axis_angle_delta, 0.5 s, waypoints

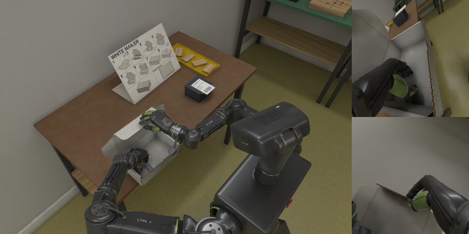R 542 12 1103, 80 28 -53, 55 -1 83, 1, tips 15 36 124, 18 52 125, 5 53 125, -14 54 123, -28 52 110. L 509 72 877, 1 -1 -100, -38 93 -2, 34, tips 16 -26 123, 21 -74 125, 4 -75 125, -13 -77 121, -27 -79 109. Base. Camera -44 455 1984, 44 -49 -76, -75 -66 0

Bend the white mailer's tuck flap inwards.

right position: -0.5 0.1 -3.5; rotation: 0.11 -0.97 -0.23 1.4; gripper: 4.3; thumb: 0.1 -2.1 -0.1; index: 0.2 2.0 0.0; middle: 0.0 2.5 -0.2; ring: 0.1 2.2 -0.2; little: 0.0 2.1 0.0
left position: -0.3 0.4 -1.2; rotation: 0.85 0.51 -0.11 1.1; gripper: 4.2; thumb: -0.1 0.7 0.1; index: 0.0 -0.2 0.0; middle: 0.0 -0.1 0.1; ring: 0.0 0.1 0.0; little: 0.0 0.0 0.0
base: 0.0 0.0 0.0
